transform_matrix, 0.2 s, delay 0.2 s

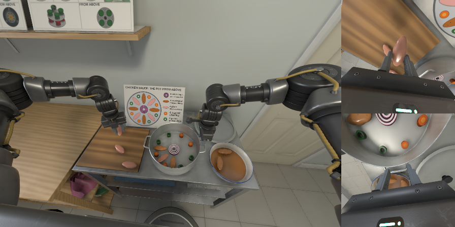R 494 -124 129, 0 0 -100, 100 6 0, 44. L 504 344 132, 0 1 -100, 42 -91 -1, 31. Base. Camera 132 8 664, 71 7 -70, 10 -99 0
right matrix: -0.060 0.998 0.002 0.494 0.998 0.060 0.002 -0.124 0.002 0.002 -1.000 0.129; gripper: 0.044
left matrix: 0.908 0.420 0.000 0.504 0.420 -0.908 0.006 0.344 0.003 -0.006 -1.000 0.132; gripper: 0.031
base: 0.000 0.000 0.000

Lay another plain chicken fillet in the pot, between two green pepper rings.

right matrix: -0.080 0.997 -0.004 0.495 0.997 0.080 0.001 -0.218 0.002 -0.004 -1.000 0.096
left matrix: 0.855 0.519 -0.007 0.517 0.519 -0.855 0.004 0.249 -0.004 -0.007 -1.000 0.164; gripper: 0.025
